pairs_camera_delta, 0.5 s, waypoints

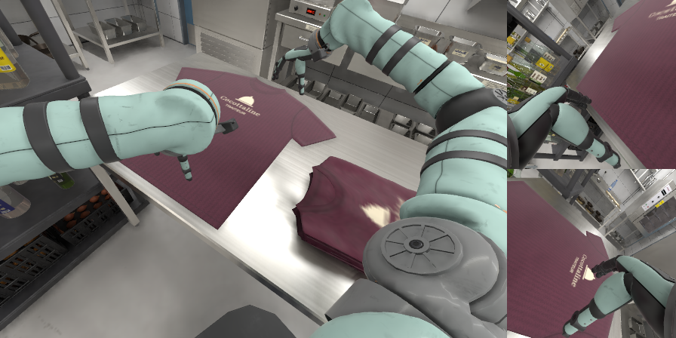R 99 -243 591, -12 64 76, -70 -60 39, 81, tips 13 -10 103, 18 89 104, 3 90 105. L -167 -14 434, -12 64 76, 73 57 -37, 81, tips 13 10 103, 18 -89 104, 3 -90 105. Base. Head -35 40. Camera 473, 12 -64 -76

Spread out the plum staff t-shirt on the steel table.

R: position x=+0 y=+0 z=+1 thumb thumb_x=+0 thumb_y=+0 thumb_z=+0 index index_x=+0 index_y=+0 index_z=+0 middle middle_x=+0 middle_y=+0 middle_z=+0 | L: position x=-1 y=+0 z=+0 rotation rx=+0.0 ry=+0.1 rz=-0.2 thumb thumb_x=+0 thumb_y=+0 thumb_z=+0 | base forward=-9 left=-38 turn_left=+6.4 | head pan=+0.1 tilt=+0.0
